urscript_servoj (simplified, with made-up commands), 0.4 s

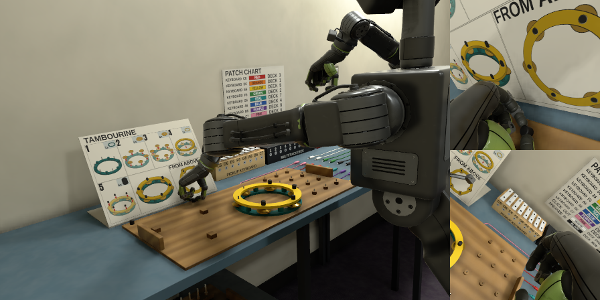R joints 114 57 -69 129 91 -103 70, 368 -201 344, -1 -1 -100, 100 0 -1, 14, tips 17 26 106, 17 68 108, 7 44 74, -10 40 66, -21 39 60. L joints 81 12 -101 55 52 -75 96, 658 145 10, 0 1 -100, -75 -66 -1, 3, tips 17 -32 107, 18 -58 109, 7 -43 75, -10 -40 66, -21 -39 60. Torso joints 399. Base. Camera -251 824 439, 71 -66 -22, -69 -72 -7
right: servoj([1.9978, 0.9947, -1.2046, 2.2455, 1.5909, -1.7967, 1.2228])
right: rq_move(217)
right: set_thumb([0.017, 0.026, 0.106])
right: set_index([0.017, 0.068, 0.108])
right: set_middle([0.007, 0.044, 0.074])
right: set_ring([-0.010, 0.040, 0.066])
right: set_little([-0.021, 0.039, 0.060])
left: servoj([1.4178, 0.2164, -1.7701, 0.9683, 0.8993, -1.3042, 1.6769])
left: rq_move(246)
left: set_thumb([0.017, -0.032, 0.107])
left: set_index([0.018, -0.058, 0.109])
left: set_middle([0.007, -0.043, 0.075])
left: set_ring([-0.010, -0.040, 0.066])
left: set_little([-0.021, -0.039, 0.060])
set_torso([0.399])
set_base([0.000, 0.000, 0.0000])

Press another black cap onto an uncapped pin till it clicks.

right: set_little([-0.021, 0.039, 0.059])
left: servoj([1.4263, 0.2233, -1.7655, 0.9808, 0.9019, -1.3141, 1.6744])
left: rq_move(255)
left: set_thumb([0.018, -0.037, 0.104])
left: set_index([0.019, -0.052, 0.105])
left: set_middle([0.007, -0.043, 0.072])
left: set_ring([-0.010, -0.040, 0.063])
left: set_little([-0.020, -0.039, 0.057])
set_base([0.000, 0.000, 0.0002])
